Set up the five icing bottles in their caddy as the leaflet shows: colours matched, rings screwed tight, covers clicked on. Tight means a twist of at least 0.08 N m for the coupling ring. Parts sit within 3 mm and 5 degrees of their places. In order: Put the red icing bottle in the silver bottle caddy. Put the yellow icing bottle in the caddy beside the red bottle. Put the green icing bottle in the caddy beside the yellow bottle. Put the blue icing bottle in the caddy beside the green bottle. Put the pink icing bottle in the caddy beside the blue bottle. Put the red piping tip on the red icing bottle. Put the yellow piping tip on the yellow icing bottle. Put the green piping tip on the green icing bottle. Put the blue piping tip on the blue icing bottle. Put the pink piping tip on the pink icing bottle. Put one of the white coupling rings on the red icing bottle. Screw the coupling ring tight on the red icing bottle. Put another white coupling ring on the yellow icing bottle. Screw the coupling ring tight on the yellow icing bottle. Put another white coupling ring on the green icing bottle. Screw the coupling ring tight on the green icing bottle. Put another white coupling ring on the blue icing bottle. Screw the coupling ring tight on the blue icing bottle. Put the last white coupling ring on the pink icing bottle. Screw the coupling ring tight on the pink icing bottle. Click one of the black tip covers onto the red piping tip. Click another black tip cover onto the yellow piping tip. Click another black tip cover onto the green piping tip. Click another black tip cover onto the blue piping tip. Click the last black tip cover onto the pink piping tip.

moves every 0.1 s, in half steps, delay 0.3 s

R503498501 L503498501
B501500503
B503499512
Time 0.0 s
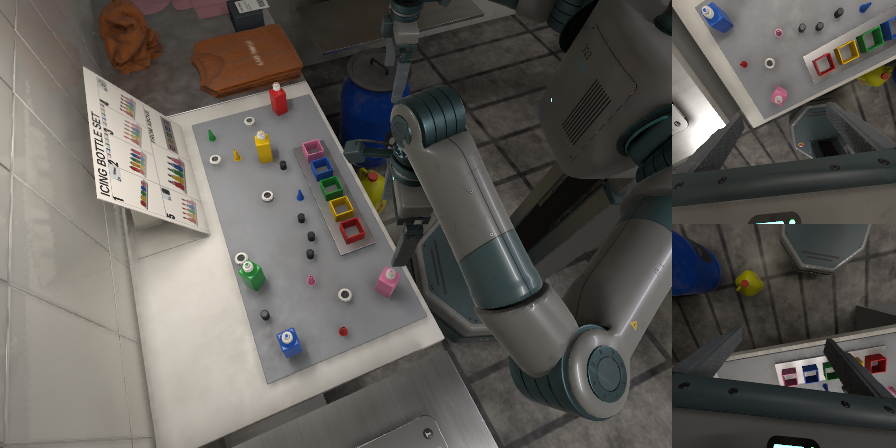C561 R537660446500600500506500400128e552622524 L528647331500600500494500600128e572615267

B505498525
B508497538
B511497549
B513496560
B515496568
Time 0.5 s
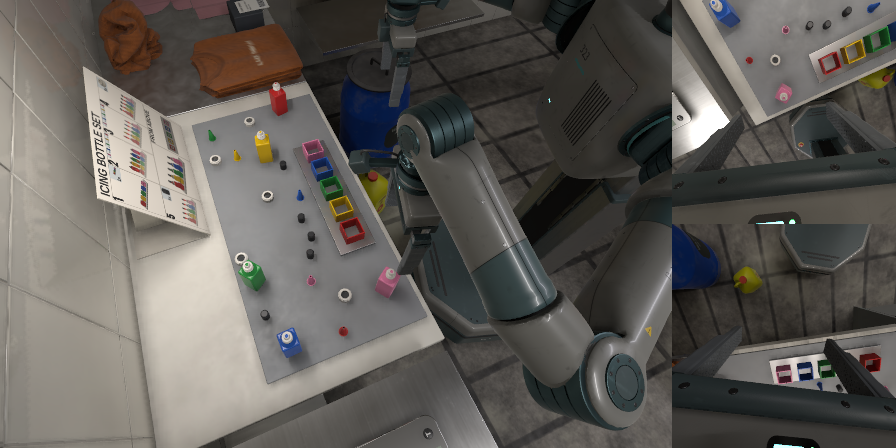C561 R534660440500600500511500401128e547622520 L530647325500600500489500599128e575615265

B516495574
B517495578
B517495581
B518496581
B517496579
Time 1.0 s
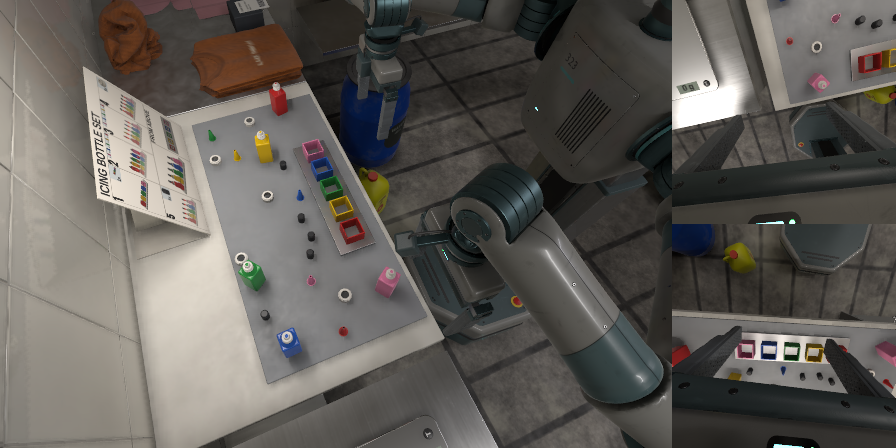C561 R522660411500600500533500406128e517622494 L544647298500600500467500594128e601615251

B516495575
B515495568
B513496559
B511497549
B508498538
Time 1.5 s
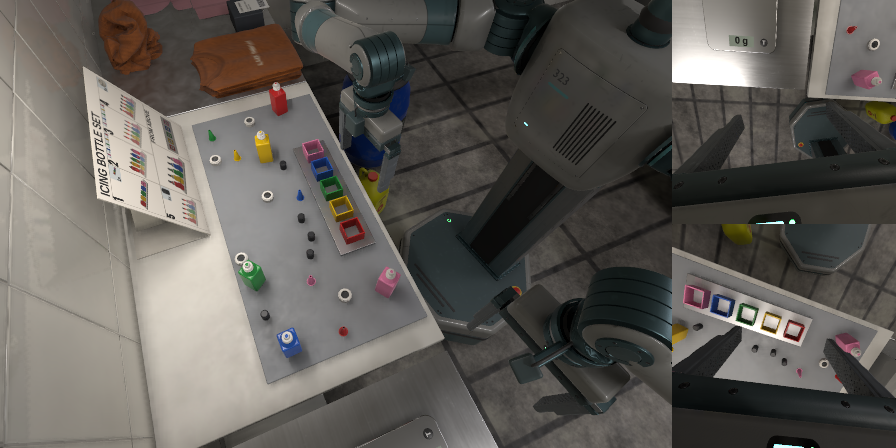C561 R517660373500600500558500419128e489622451 L570648271500600500442500581128e638615241

B505498525
B502499512
hold
hold
hold
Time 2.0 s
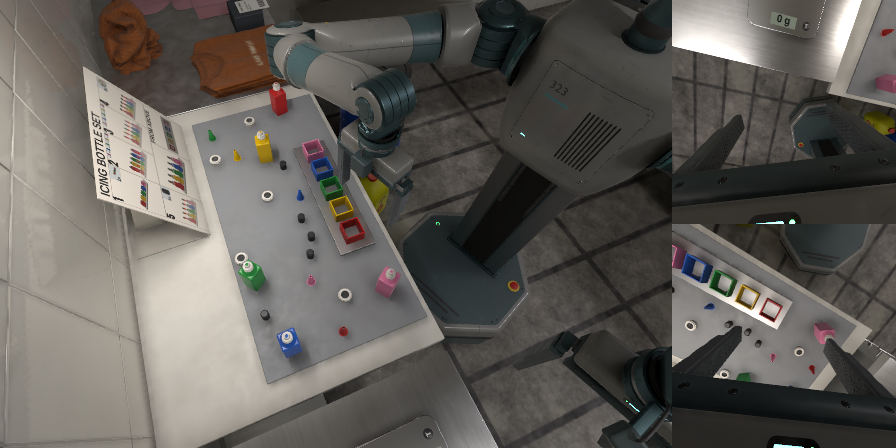C561 R518660354500600501569500428128e478622423 L585648260500600500431500572128e659615241

hold
hold
hold
hold
R493490519500504500460e499480521
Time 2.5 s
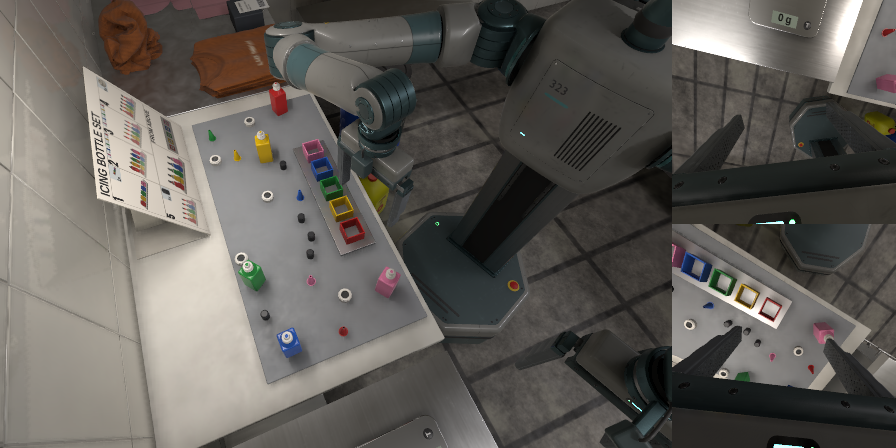C561 R518660354500600500569500428128e478622423 L585647260500600500431500572128e660615241

R484482536498508501460e495462551
R467480571498518501460e496440604
R452488600498528501472e503432642
R440498626500540500500e511454669
R433506640499548498500e524486681
R430514648499554498500e536510680
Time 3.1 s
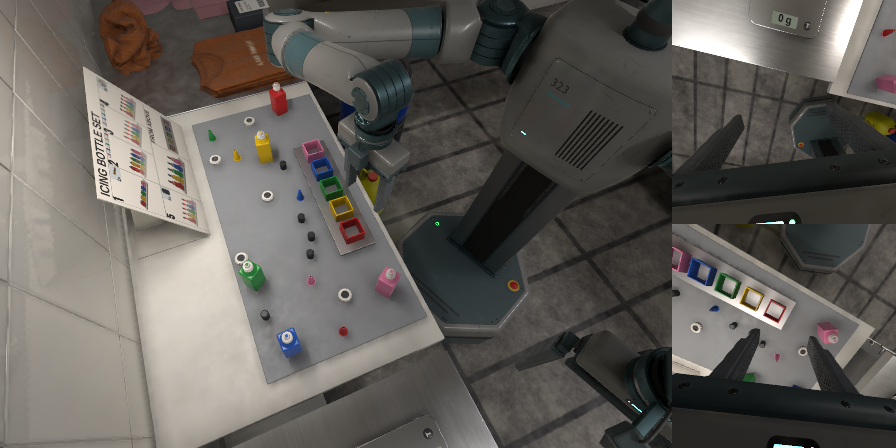C561 R516658358500600500566500425070e477617430 L585648260500600500431500572128e660615241

R429518649500556500500e548516676
R429522649502560499500e559516667
R430522648502562499500
R430524648502566499500
R430526648501566502500
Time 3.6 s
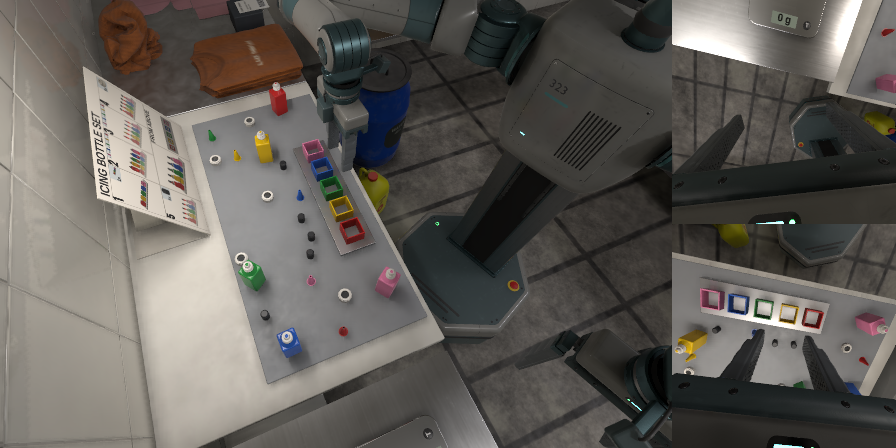C561 R502660385500600499539499408060e482612466 L585647261500600500431500572128e660615241

R430528646501566502500
R430530646501566502500
R430530646503566501500
R430532646503566501500
R431532645503562501500
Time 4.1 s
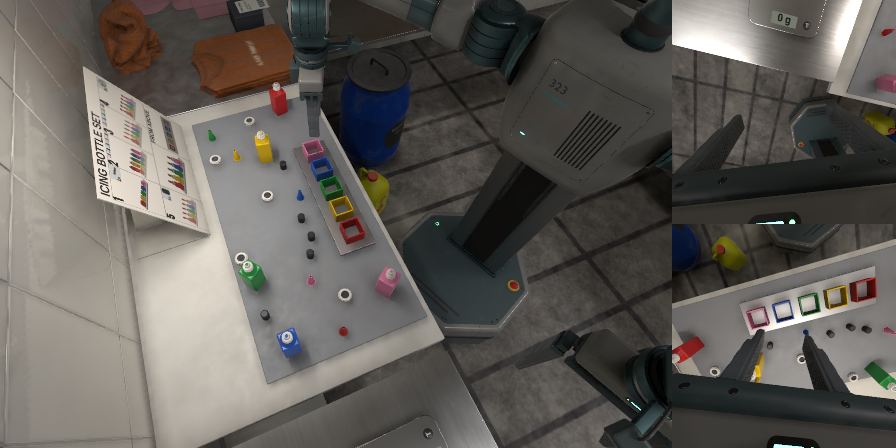C561 R487665415500600499494499400060e499615498 L585647261500600500431500572128e660615241

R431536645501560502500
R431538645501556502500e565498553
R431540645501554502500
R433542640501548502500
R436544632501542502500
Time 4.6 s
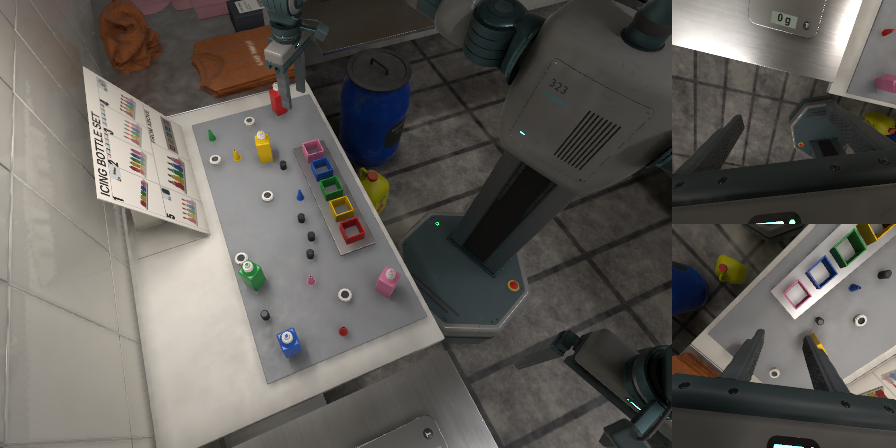C561 R472672445501600499451500413060e516614517 L585647261500600500431500572128e660615241

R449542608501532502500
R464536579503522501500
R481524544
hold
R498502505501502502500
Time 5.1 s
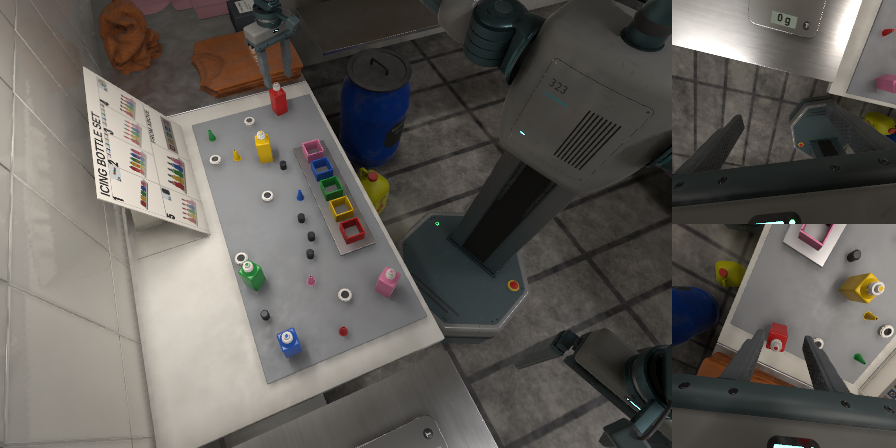C561 R458682472501600499425500434060e526613524 L585647261500600500431500572128e660615241

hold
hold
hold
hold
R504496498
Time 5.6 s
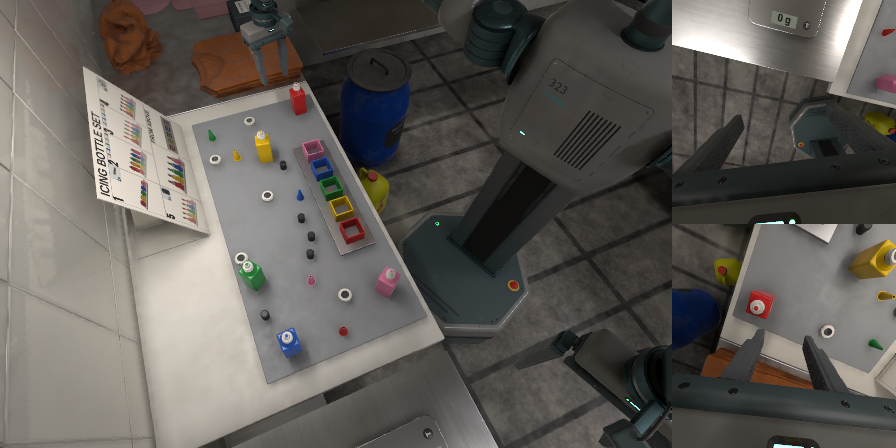C561 R456685478501600500422500438060e527613524 L585647261500600500431500572128e660615241

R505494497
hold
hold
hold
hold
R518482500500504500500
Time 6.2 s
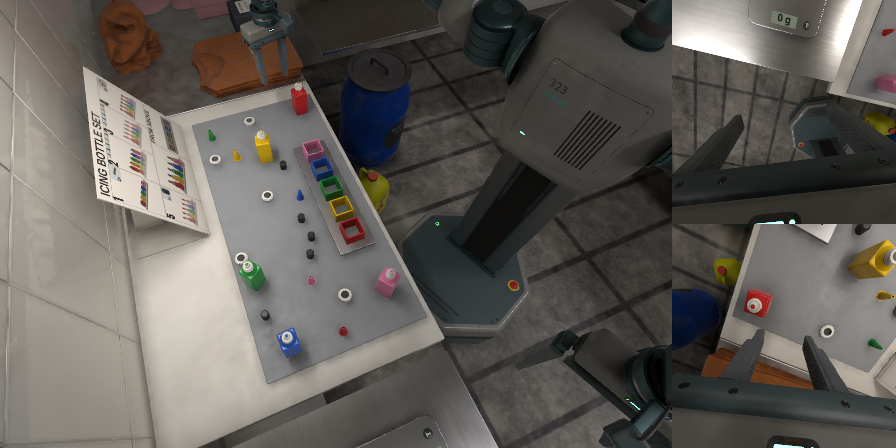C561 R456685478500600500422500438060e527613525 L585647261500600500431500572128e660615241

R536468501500508500500e522504514
R572468502501520502500e546500527
R598482500500530500500e563498535
R594508502500528500500e562494533
R569526501499520498500e541498521
R538526500
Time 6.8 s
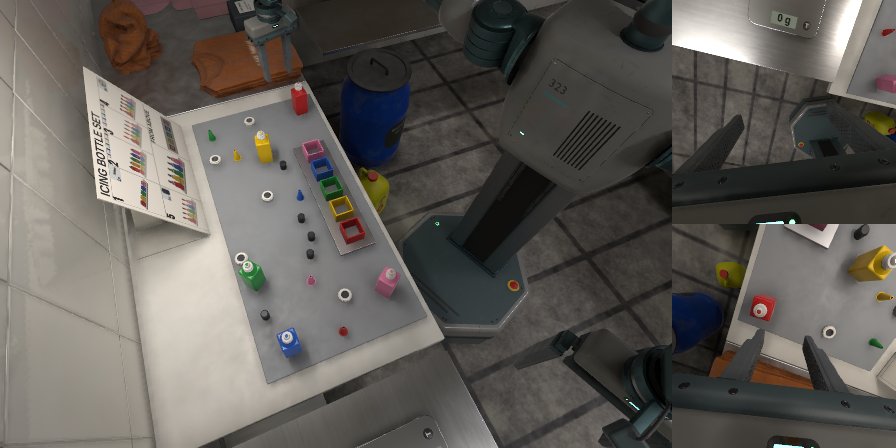C561 R460681478500600500419500441060e530613527 L585647261500600500431500572128e660615241

hold
hold
hold
hold
hold
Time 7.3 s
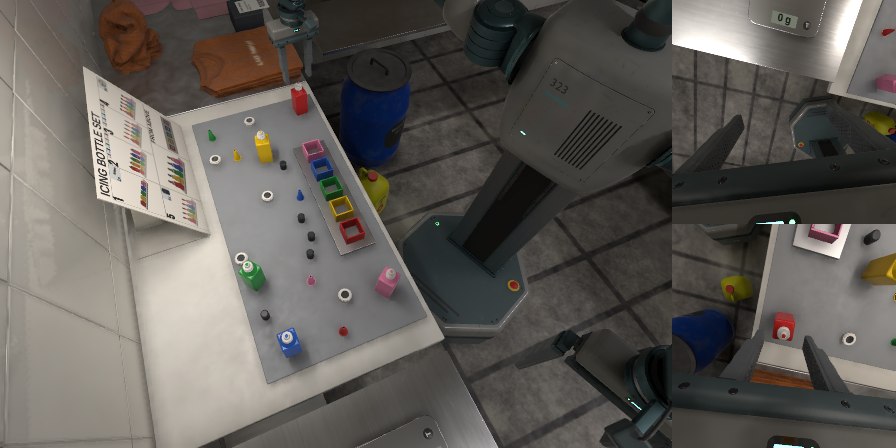C561 R473684478500600500412500453060e539613531 L585647261500600500431500572128e660615241

hold
R502520499501500502500
R502544499
R502566499
R503576501
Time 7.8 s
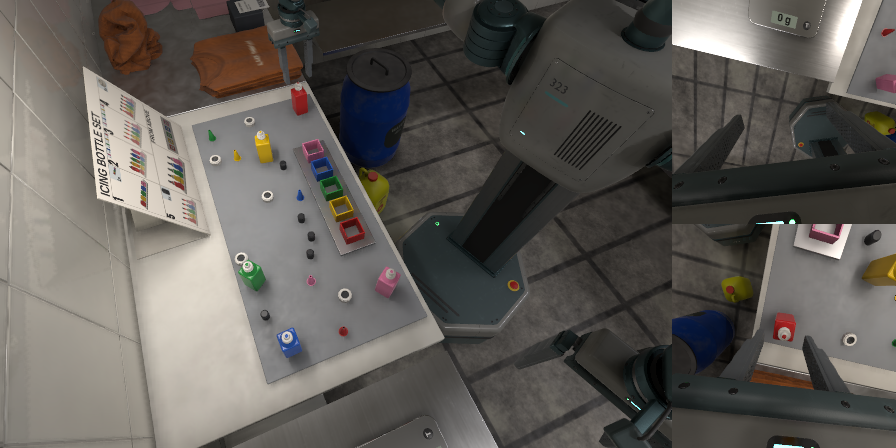C561 R473684478500600500412500453060e539613531 L585647261500600500431500572128e660615241

R503570501
R503558501e492506497
R503536501e495506498
Re495510498
R502504499
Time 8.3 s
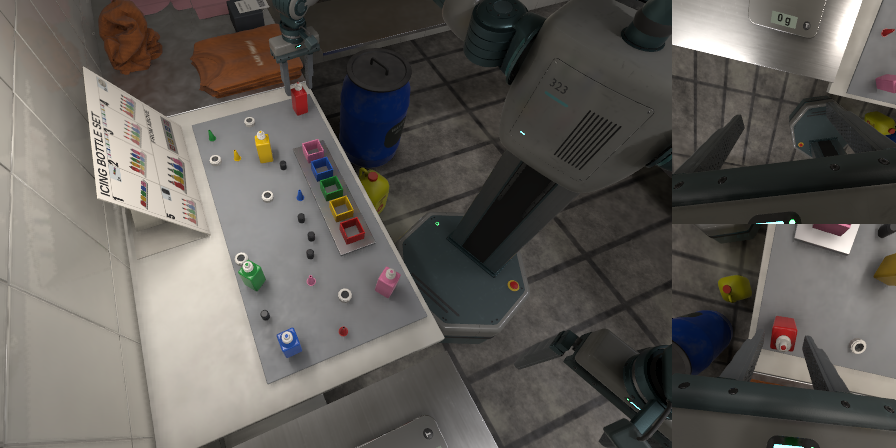C561 R473697478500600500412500453060e538612530 L585647261500600500431500572128e660615241

hold
hold
hold
R502496499500500500471
hold
